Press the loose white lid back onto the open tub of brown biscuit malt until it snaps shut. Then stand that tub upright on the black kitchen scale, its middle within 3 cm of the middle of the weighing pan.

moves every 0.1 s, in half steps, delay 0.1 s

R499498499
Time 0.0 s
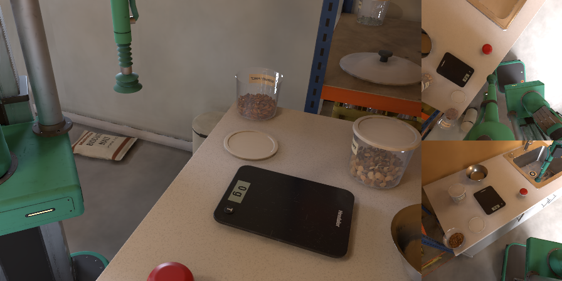C533 R477550354500600500408500461040e393478401

R504502507
R511508520500498500500
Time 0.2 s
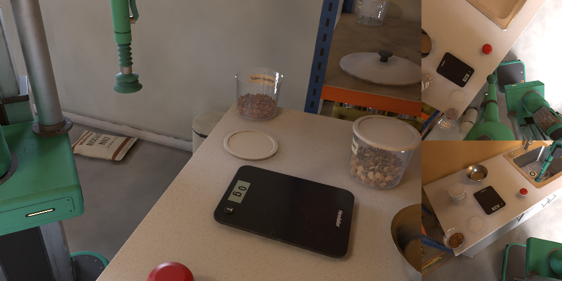C533 R478550355500600500408500461040e393478401

R521516538500494500500
R533524558500490500500
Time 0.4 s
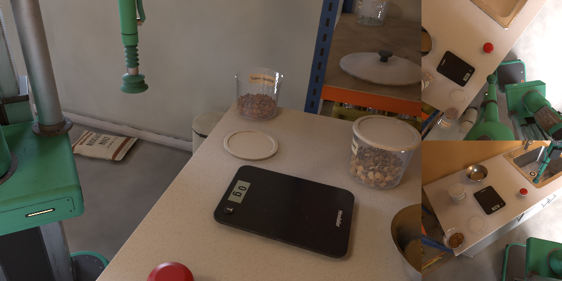C533 R480552358500600500409500459040e394478401

R543530573500486500500
R551536582501484499500
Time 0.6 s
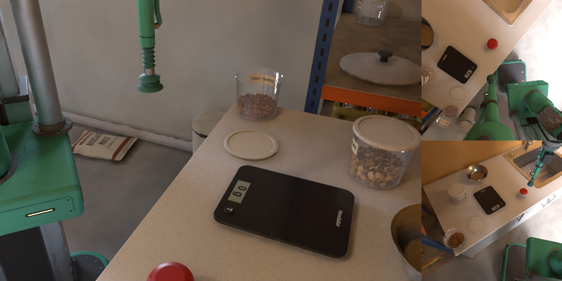C533 R486556369499600499412499453040e395478402

R551540585501482499500
R551540585501480499500
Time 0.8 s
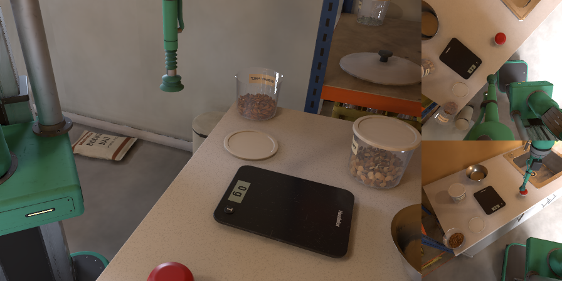C533 R491560376499600499414499449040e399478402

R551542585503480497500
R550544583503478497500
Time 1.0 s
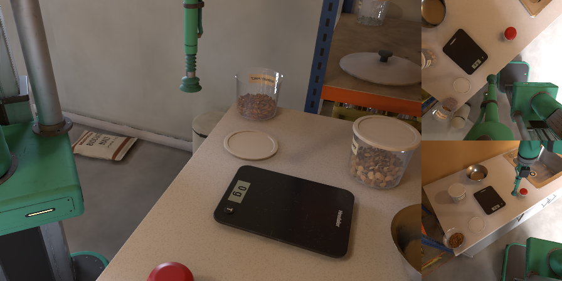C533 R497565386499600499419499442040e403479403

R548544582501476499500
R550546580501476499500
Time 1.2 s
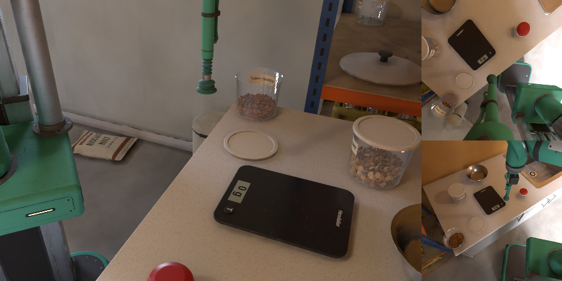C533 R502570395499600499424499435040e408480404

R548550579503476497500
R547552578503476497500
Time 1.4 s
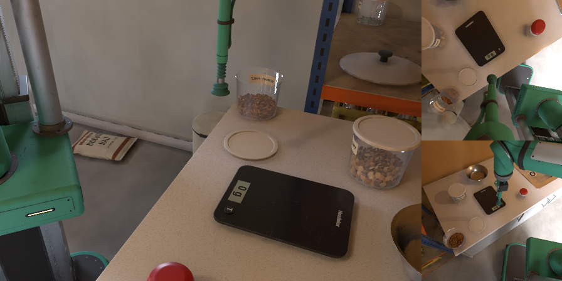C533 R508576404499600499431499428040e414482406

R547554578503478497500
R544560575501478499500
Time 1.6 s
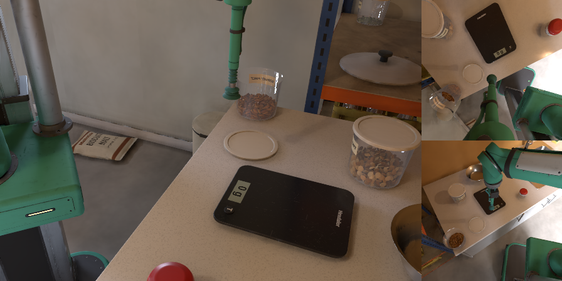C533 R514582413499600499437499422040e420485408

R543566571501480499500
R540570565503482497500
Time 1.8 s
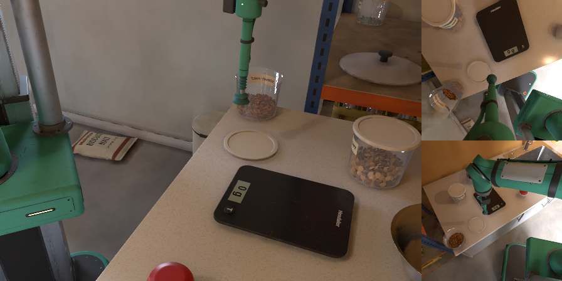C533 R520592423499600499445499416040e427488411

R533574555503484497500
R524576541503486497500
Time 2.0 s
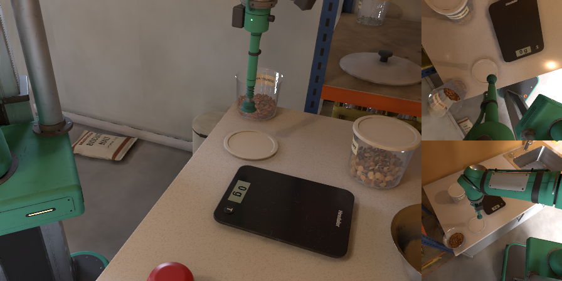C533 R524601429499600499451499413040e433491414

R516566524501490499500
R506546511501494499500
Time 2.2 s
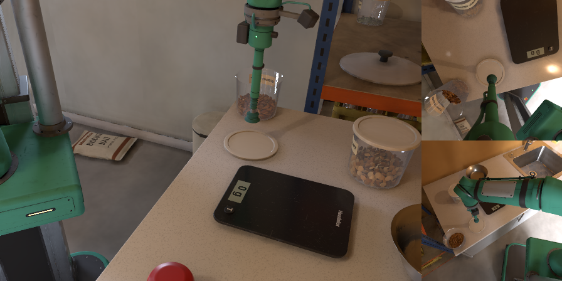C533 R525607431499600500453499412040e438494416

R500524503
R497508500
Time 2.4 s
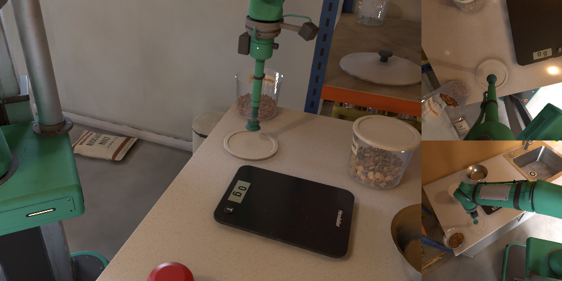C533 R525610431499600500454499411040e439495416

R499500499
hold
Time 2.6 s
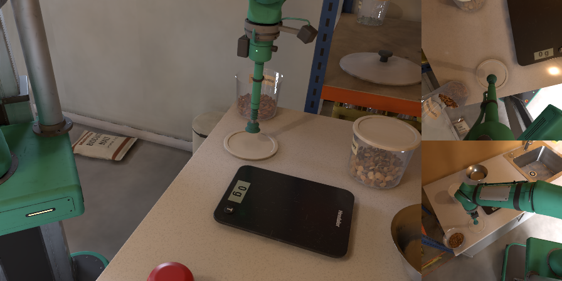C533 R525610431500600500454500411040e438495416

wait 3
R496496499
hold
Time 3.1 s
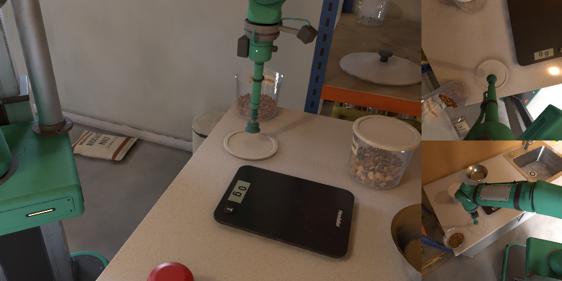C533 R525610431500600500454500411040e438495416

hold
R499500499
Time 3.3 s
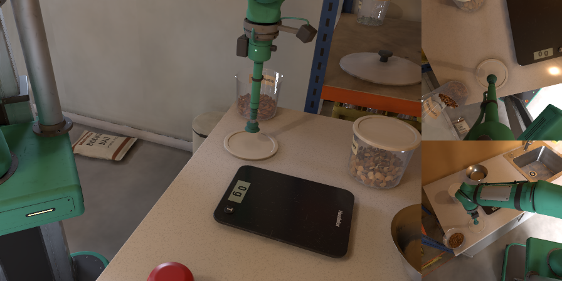C533 R525610431500600500454500411040e438495416

R499512499
R500526497500500500460
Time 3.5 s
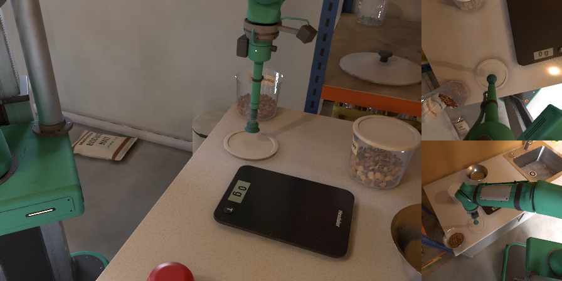C533 R525612431499600500454500411040e439495416

R500534497
R499532499
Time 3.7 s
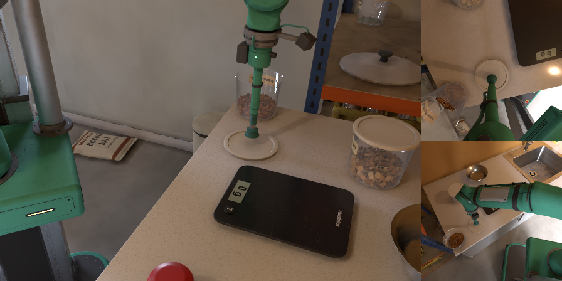C533 R525615431499600500454500411040e440496416

R499524499
R499514499
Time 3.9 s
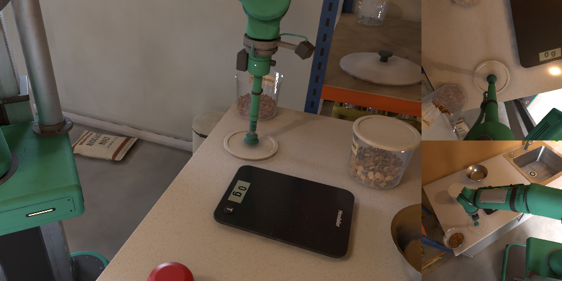C533 R525618431499600500454500411000e441497416

R499506499
hold
